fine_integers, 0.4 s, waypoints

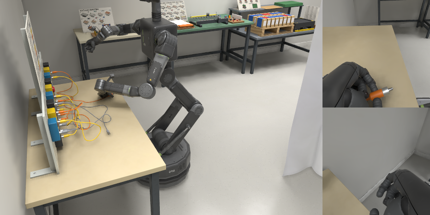R 438 -329 235, 51 24 -83, 42 -91 0, 12, tips 17 28 106, 17 66 108, 7 44 74, -10 40 66, -21 39 60. L 354 -5 -1, -53 -17 -83, -31 95 0, 1, tips 18 -34 106, 19 -57 107, 7 -44 70, -10 -40 62, -21 -39 56. Base. Camera 675 1785 880, -32 -82 -48, -93 37 -2
43767,-32879,23504,-28141,-6225,-8679,1209,1704,2788,10615,1747,6620,10756,656,4375,7378,-970,4048,6616,-2146,3937,5952,35446,-532,-149,3952,-25268,1197,116,1780,-3405,10585,1917,-5685,10714,658,-4357,7003,-987,-3997,6220,-2061,-3913,5629,0,0,0

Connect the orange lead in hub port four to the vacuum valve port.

43777,-32814,23447,-28144,-6181,-8616,1314,1707,2780,10616,1699,6676,10742,655,4389,7344,-978,4060,6545,-2128,3905,5916,36747,-396,6668,6510,-24760,1403,0,1843,-4134,10289,1956,-4905,10439,658,-4357,6597,-983,-4002,5817,-2066,-3965,5329,41,27,-4
